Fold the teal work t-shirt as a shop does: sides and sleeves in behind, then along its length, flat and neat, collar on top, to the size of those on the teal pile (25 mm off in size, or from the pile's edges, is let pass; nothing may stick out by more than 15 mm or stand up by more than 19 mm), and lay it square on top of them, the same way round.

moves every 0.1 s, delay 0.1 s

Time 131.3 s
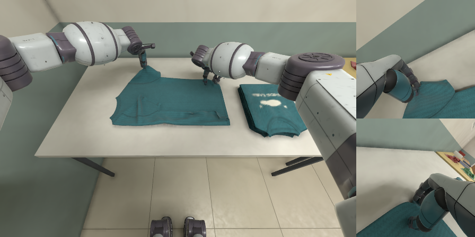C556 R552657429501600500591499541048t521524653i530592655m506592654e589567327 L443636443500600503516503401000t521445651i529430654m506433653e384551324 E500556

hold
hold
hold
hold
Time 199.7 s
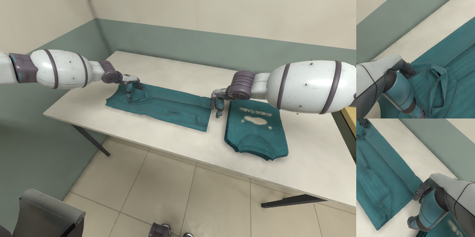C553 R547641366501599486493514599050t521523653i529593655m506593654e633539280 L425657418499600497462497408116t521510653i530374655m506373655e353546317 E517553

L500501498
L500501498t501502500m500497500
L499501498i500498499
L499501498501500499500t500502500i500496499
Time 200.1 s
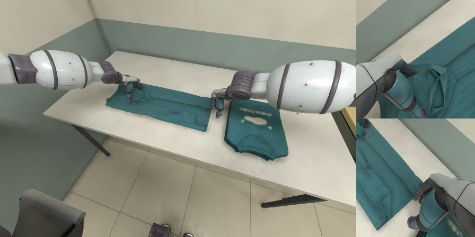C553 R547641366501599486493514599050t521523653i529593655m506593654e633539280 L425657417499600498463497407119t522511653i530375655m506370654e353546317 E517553

hold
L499501498i500494498m499499500
Lt500501499m499499500
L499501498t500503499m499498500
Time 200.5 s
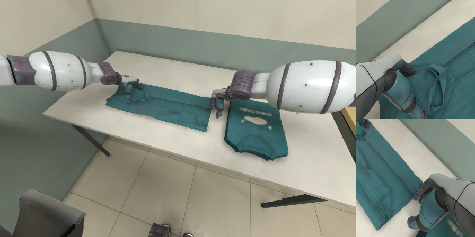C553 R547641366501599486493514599050t521523653i529593655m506593654e633539280 L425658417500600499463499407119t521513652i530371654m505368654e352547316 E517553

Lm500498500
L499501498t501500500i500501500m500502500
L499502498t500501500i500498499m500500499
L499502498
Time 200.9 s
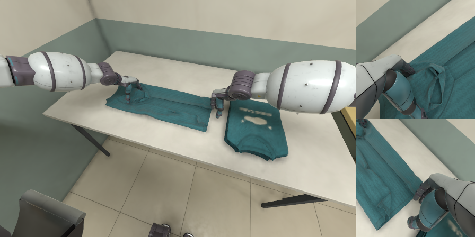C553 R547641366501599486493514599050t521523653i529593655m506593654e633539280 L425658416500600499463499407119t522514651i530374655m505368654e351547315 E517553

L500502498t500505498i500490495m500496498
L500502498t500501499i500492496m501498499
L499502498t500504497i501485492m501496498
L499502498t500501499i501489494m501499500
